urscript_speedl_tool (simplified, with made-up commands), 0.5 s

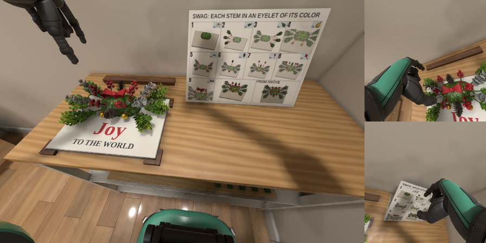R 53 -38 384, 3 100 8, 44 -9 90, 27, tips 15 18 125, 15 76 126, 6 44 75, -10 40 66, -22 39 60. L -268 119 337, -3 100 9, 21 9 -97, 57, tips 15 2 124, 15 -96 125, 6 -44 74, -10 -40 66, -21 -39 60. Base. Head 6 36. Camera 1156, -2 79 61, 100 3 0

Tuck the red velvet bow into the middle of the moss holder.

right: speedl(in_tool([0.000, 0.000, 0.000, 0.00, 0.00, 0.00]), a=5)
right: rq_move(102)
right: set_thumb([0.000, -0.028, 0.000])
right: set_index([0.000, 0.027, 0.000])
right: set_middle([0.000, 0.000, 0.000])
right: set_ring([0.000, 0.000, 0.000])
right: set_little([0.000, 0.000, 0.000])
left: speedl(in_tool([-0.005, -0.005, -0.023, 0.00, 0.02, -0.03]), a=5)
left: rq_move(104)
left: set_thumb([0.000, 0.000, 0.000])
left: set_index([0.000, 0.000, 0.000])
left: set_middle([0.000, 0.000, 0.000])
left: set_ring([0.000, 0.000, 0.000])
left: set_little([0.000, 0.000, 0.000])
set_base([0.000, 0.000, 0.000])
set_head([0.00, 0.00])
